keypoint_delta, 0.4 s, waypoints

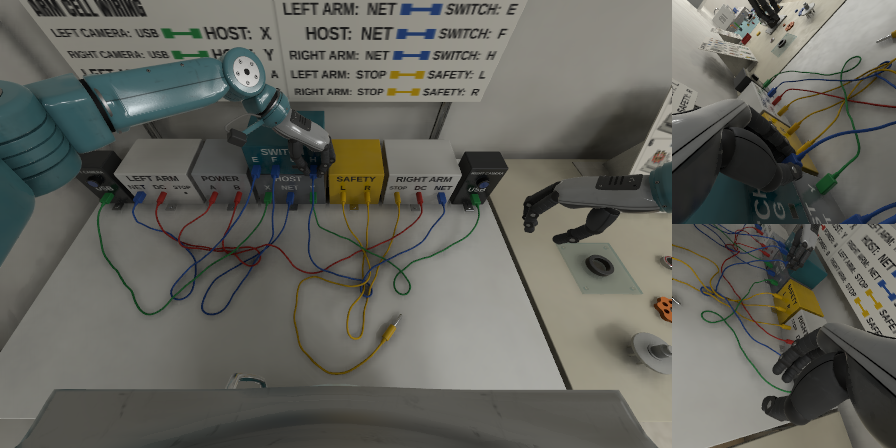R 358 375 247, 0 100 0, -76 0 65, 28, tips 15 25 124, 24 68 125, 6 69 125. L -50 405 420, 0 100 4, -100 0 1, 10, tips 15 -35 125, 19 -60 126, 5 -60 125. Base. Head 0 55. Camera 548, 0 82 57, 100 0 0

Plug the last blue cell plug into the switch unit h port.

R500500500504500497497500502t500500500i500501500m500500500 L503482489496499500505500500t501503500i500497500m501497500 B500500500
